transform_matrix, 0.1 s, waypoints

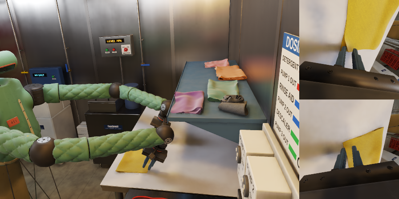R 939 -57 929, -48 2 -88, -87 -16 47, 18. L 899 228 929, -43 -11 -90, -90 -5 44, 18. Base. Camera 1285 -1011 1646, -29 89 -34, 96 28 -8
right matrix: 0.135 -0.870 -0.475 0.939 -0.987 -0.162 0.017 -0.057 -0.092 0.466 -0.880 0.929; gripper: 0.018
left matrix: 0.092 -0.899 -0.429 0.899 -0.993 -0.049 -0.111 0.228 0.079 0.436 -0.897 0.929; gripper: 0.018
base: 0.000 0.000 0.000

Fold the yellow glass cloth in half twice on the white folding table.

right matrix: 0.140 -0.891 -0.432 0.953 -0.986 -0.164 0.018 -0.055 -0.087 0.424 -0.901 0.929
left matrix: 0.088 -0.919 -0.384 0.914 -0.992 -0.049 -0.113 0.229 0.085 0.391 -0.917 0.929
